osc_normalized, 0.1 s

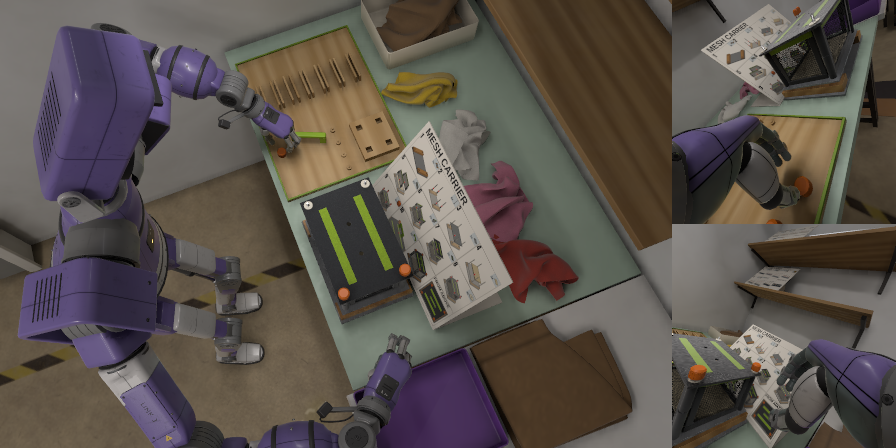R 516 -260 235, 14 53 -84, 60 63 50, 34, tips 15 23 124, 24 71 125, 6 71 125, -10 40 66. L 293 343 69, 0 0 -100, -92 40 0, 36, tips 15 -21 125, 24 -72 126, 7 -72 125, -10 -40 66. Base. Camera 454 -413 1414, -2 35 -94, 100 -8 -5

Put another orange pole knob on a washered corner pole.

[0.000, 0.000, 0.000, 0.000, 0.000, 0.000, 0.30, 0.000, 0.000, 0.000, 0.000, 0.000, 0.000, 0.000, 0.000, 0.000, 0.000, 0.000, 0.000, -0.004, 0.002, -0.006, 0.000, 0.000, 0.000, 0.26, 0.000, 0.000, 0.000, 0.000, 0.000, 0.000, 0.000, 0.000, 0.000, 0.000, 0.000, 0.000, 0.000, 0.000, 0.000]
